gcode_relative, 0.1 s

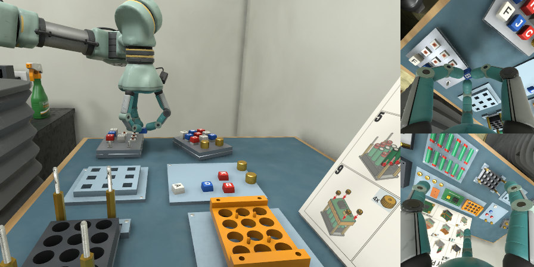R 419 -292 1076, 0 0 -100, 0 100 0, 142, tips 0 -82 147, 71 41 147, -71 41 147. L 416 166 856, 0 -1 -100, 100 -7 0, 16, tips 0 16 132, 14 -8 132, -14 -8 132. Camera 456 -429 1025, 15 95 -28, 99 -15 4

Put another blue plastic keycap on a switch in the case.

T2 G91 G1 X-9.1 Y13.7 Z-0.6 A0.3 B0.1 C0.4 S0.7
